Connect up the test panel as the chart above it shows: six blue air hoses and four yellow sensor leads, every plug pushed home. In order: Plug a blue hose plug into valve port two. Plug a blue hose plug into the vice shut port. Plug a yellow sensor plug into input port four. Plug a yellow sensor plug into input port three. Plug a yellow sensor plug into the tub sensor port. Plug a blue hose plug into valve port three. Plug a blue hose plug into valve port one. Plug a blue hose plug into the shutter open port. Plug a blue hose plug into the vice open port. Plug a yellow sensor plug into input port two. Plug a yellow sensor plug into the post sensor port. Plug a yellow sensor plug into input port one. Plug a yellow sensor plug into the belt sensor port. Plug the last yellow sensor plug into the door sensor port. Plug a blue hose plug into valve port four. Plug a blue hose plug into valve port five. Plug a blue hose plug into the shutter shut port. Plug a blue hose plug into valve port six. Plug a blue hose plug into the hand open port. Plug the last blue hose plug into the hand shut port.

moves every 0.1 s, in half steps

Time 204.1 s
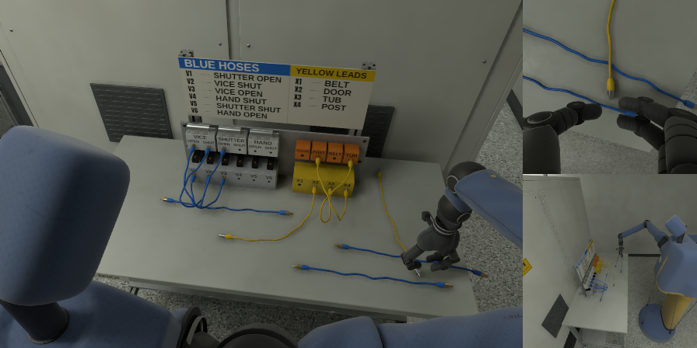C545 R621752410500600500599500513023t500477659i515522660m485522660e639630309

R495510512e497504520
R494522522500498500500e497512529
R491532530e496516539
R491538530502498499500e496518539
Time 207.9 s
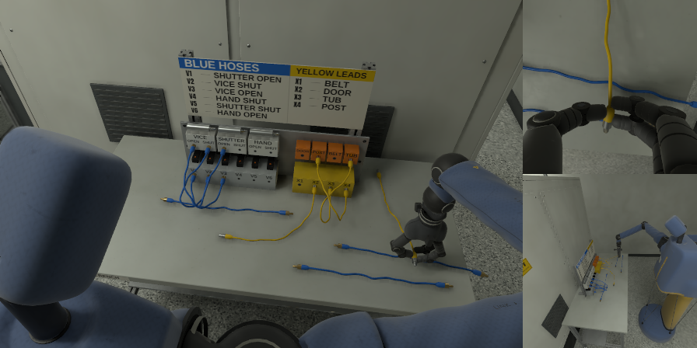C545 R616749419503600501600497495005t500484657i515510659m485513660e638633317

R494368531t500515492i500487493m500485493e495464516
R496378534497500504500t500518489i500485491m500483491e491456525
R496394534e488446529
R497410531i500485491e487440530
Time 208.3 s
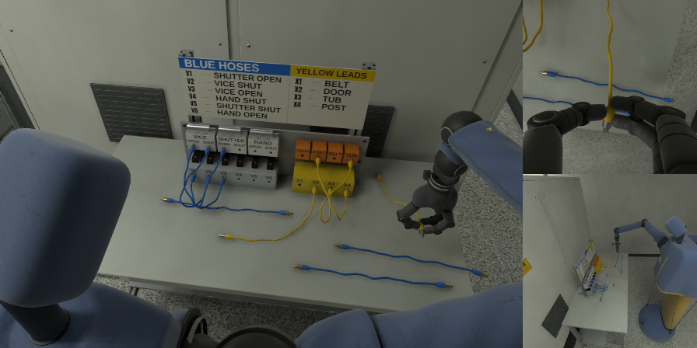C545 R616724426500600501600500495005t500484658i515510660m485513660e636624320

R495420528t500517490e483434532
R495424528t500514492i500488493m500486493e480432531
R493410538500502500500t500513493i500489494m500487494e476428536
R491384555500504500500e462404552
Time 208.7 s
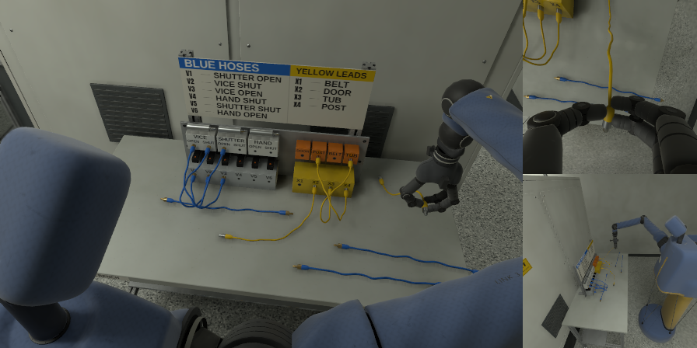C545 R615707433500600500600500495005t500484658i515510660m485513660e633609326

R488360570500510500500m500487493e447384565
R480352577500520500500t500515491i500487492m500485492e434378572
R470358566499532498500t500517489i500486491m500484491e431386562
R458366541499542498500t500519488i500484490m500483490e433394541
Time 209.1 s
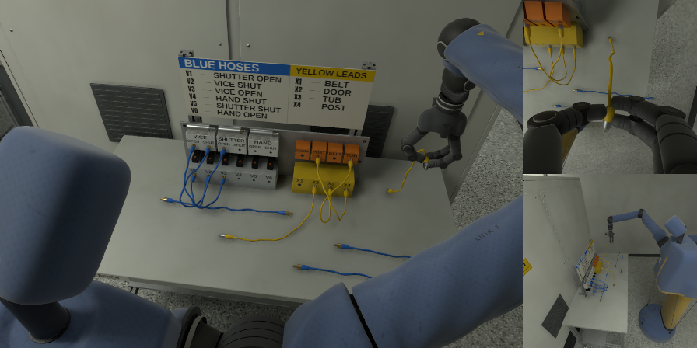C545 R612678448500600500598500480005t500484658i515510660m485513661e620584339

R447382511500552500500e444408514
R436410478500562500500e466434487
R427444453500568500500m500482490e486460471
R418474442500570500500e503484464
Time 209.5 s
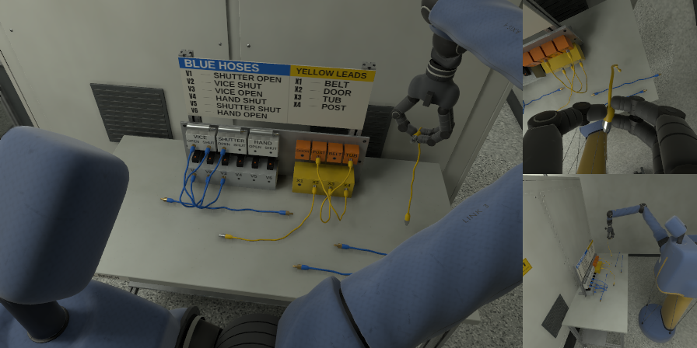C545 R599659445500600500580500440004t500485658i515510660m485513660e612568336

R412492439500570500500e511498467
R403500443498568501500e511504478
R395498452499568503500e506504490
R390498460499566503500e501504502
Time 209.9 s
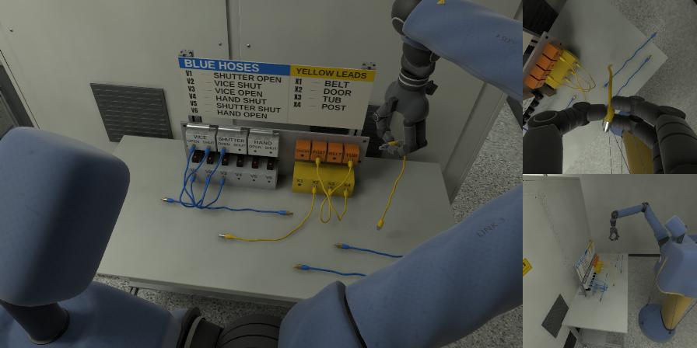C545 R580659434501600501540500408004t500485658i515510660m485513660e613567330

R385496472499564503500e493498517
R381498482499566503500e483492532
R379498490499566503500e477488542
R379500499499566503500e471488552
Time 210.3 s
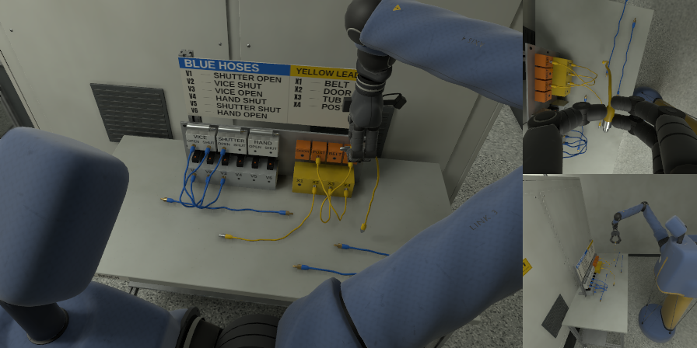C545 R556659430501600501493501400004t500485658i515510660m485513660e609563336

R380498510499566503500e464486560
R382498516499568503500e460488565
R383498523499570503500e456490569
R386498525501572502500e454492570
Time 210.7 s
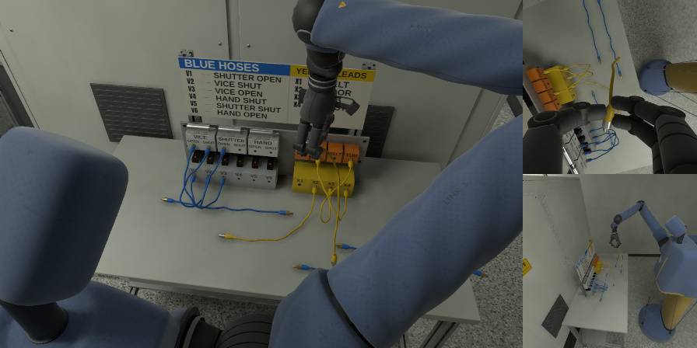C545 R532659433501600500445501416004t500485658i515510660m485513660e599558350

R390498528501574502500e453494569
R389498526502576504500e450496568
R391496525502578504500e448498567
R392498522499578503500e448502567
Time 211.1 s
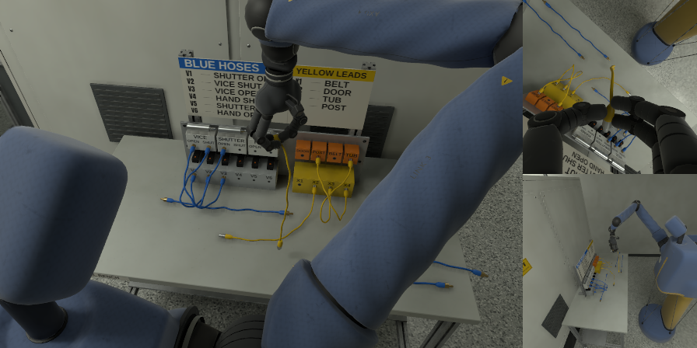C545 R509659439501600500409501459004t500485658i515510660m485513660e587555365

R396498518499578503500e450506563
R403498514501578502500e454508557
R410498506501580502500e460510551
R418498499501582502500e465512544
